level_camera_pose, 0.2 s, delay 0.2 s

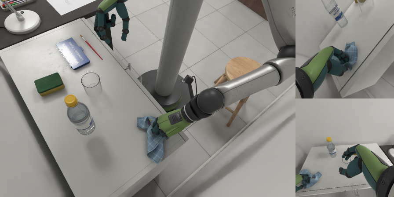R -72 431 448, 15 82 -56, -97 0 -26, 35, tips 15 22 124, 24 72 125, 6 72 125, -10 40 66, -21 39 60. L 102 670 246, -3 100 -1, 96 3 28, 5, tips 16 -41 121, 23 -61 124, 6 -61 122, -9 -40 58, -21 -41 52. Camera 684, 6 87 48, 100 -6 0
R482608362515582444403500474035t500500500i500500500m500500500r500500500l500500500 L525668311497600499596503528005t500500500i500500500m500500500r500500500l500500500

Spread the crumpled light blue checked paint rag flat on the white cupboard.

R482608362515582445403500474035t500499500r500500501l501500499 L526668312498600499596502528000t500495499i500505500m500505500r499497498
